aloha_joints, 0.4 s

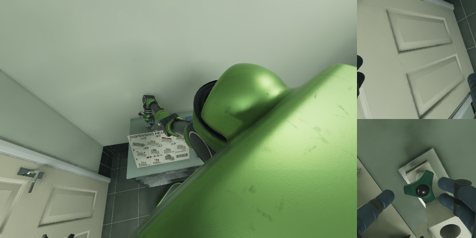R joints 19 35 45 29 -108 47, 597 -346 134, 0 0 -100, 43 -90 0, 55, tips 0 -37 145, 12 35 146, -12 35 147. L joints 36 -13 113 2 -96 -20, 427 422 184, 68 18 -71, -68 -18 -71, 126, tips 0 75 145, 12 -74 147, -12 -74 147. Torso joints 819. Base. Head -52 55. Camera 79 -57 994, 35 -45 -82, -79 -61 0
[0.625, -0.227, 1.980, 0.033, -1.668, -0.358, 1.00, 0.000, 0.075, 0.145, 0.012, -0.074, 0.147, -0.012, -0.074, 0.147, 0.332, 0.613, 0.780, 0.501, -1.885, 0.826, 0.43, 0.000, -0.037, 0.145, 0.012, 0.035, 0.146, -0.012, 0.035, 0.147, 0.819, 0.000, 0.000, 0.000, -0.909, 0.959]

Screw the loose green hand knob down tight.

[0.625, -0.227, 1.980, 0.033, -1.668, -0.358, 1.00, 0.000, 0.075, 0.145, 0.012, -0.074, 0.147, -0.012, -0.074, 0.147, 0.333, 0.644, 0.681, 0.486, -1.830, 0.780, 0.44, 0.000, -0.037, 0.145, 0.012, 0.035, 0.146, -0.012, 0.036, 0.147, 0.819, 0.000, 0.000, 0.000, -0.907, 0.959]
